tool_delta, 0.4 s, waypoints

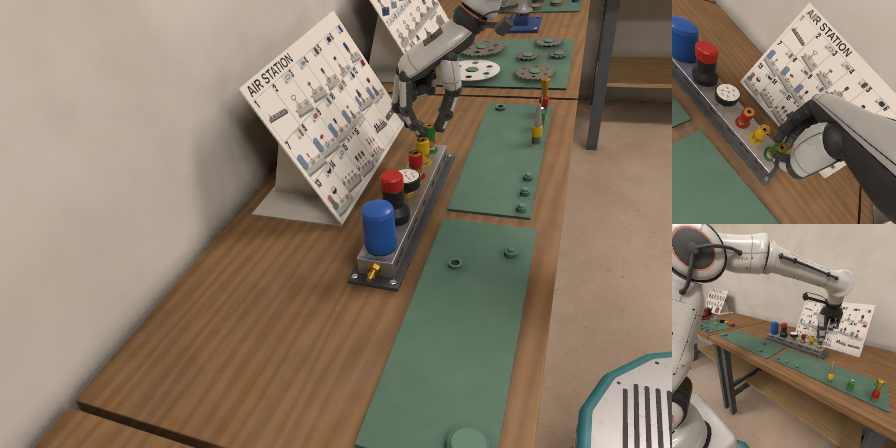R 119 506 1003, 1 100 -1, -100 1 4, 16, tips 21 48 176, 34 86 178, 9 85 177, -14 57 86, -30 57 78. Base. Camera 598, -8 58 81, 99 13 0

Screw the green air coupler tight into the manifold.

R501501499499499554485t503519494i498491497m499493497r500501495l500502495 B500500500
